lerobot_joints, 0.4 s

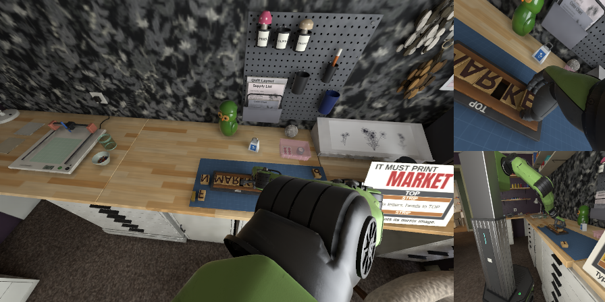R joints -34 47 102 -55 87, 283 -472 788, 0 0 -100, 57 -82 0, 45, tips 15 17 124, 24 77 125, 6 77 125, -10 43 56. Torso joints 793. Base. Head -48 50. Camera 102 -58 1544, 43 -48 -77, -74 -67 0
{"j1.pos": -34.0, "j2.pos": 46.5, "j3.pos": 101.8, "j4.pos": -54.7, "j5.pos": 86.6, "grip.pos": 47, "thumb_x.pos": 15.2, "thumb_y.pos": 16.7, "thumb_z.pos": 124.4, "index_x.pos": 23.8, "index_y.pos": 76.8, "index_z.pos": 125.4, "middle_x.pos": 6.2, "middle_y.pos": 76.9, "middle_z.pos": 125.4, "ring_x.pos": -9.9, "ring_y.pos": 43.4, "ring_z.pos": 55.8, "t1.pos": 792.6, "forward.pos": 0.0, "left.pos": 0.0, "turn_left.pos": 0.0, "pan.pos": -48.0, "tilt.pos": 49.9}

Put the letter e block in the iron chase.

{"j1.pos": -32.2, "j2.pos": 45.1, "j3.pos": 101.8, "j4.pos": -55.9, "j5.pos": 84.7, "grip.pos": 32, "thumb_x.pos": 16.5, "thumb_y.pos": 31.8, "thumb_z.pos": 122.3, "index_x.pos": 23.4, "index_y.pos": 68.4, "index_z.pos": 124.3, "middle_x.pos": 5.8, "middle_y.pos": 69.5, "middle_z.pos": 123.2, "ring_x.pos": -9.8, "ring_y.pos": 43.0, "ring_z.pos": 55.8, "t1.pos": 792.6, "forward.pos": 0.0, "left.pos": 0.0, "turn_left.pos": 0.0, "pan.pos": -47.9, "tilt.pos": 49.9}
